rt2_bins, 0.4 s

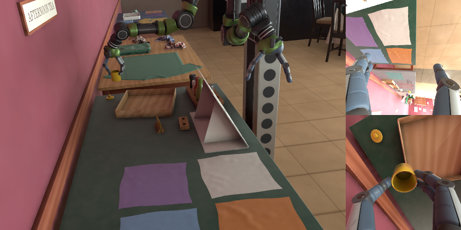R 671 -137 213, -1 0 -100, -96 29 1, 43, tips 0 -30 145, 12 30 147, -12 30 146. L 67 557 343, 19 42 -89, -97 23 -9, 126, tips 0 75 145, 12 -74 147, -12 -74 147. Base. Camera 511 1633 743, -7 -90 -42, -99 11 -7

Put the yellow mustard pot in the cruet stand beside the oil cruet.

0 75 123 127 128 127 128 197 128 128 128 128 128 128 128 128 128 128 128 128 128 128 128 0 128 128 128 128 128 128 128 128 128 128 128 128
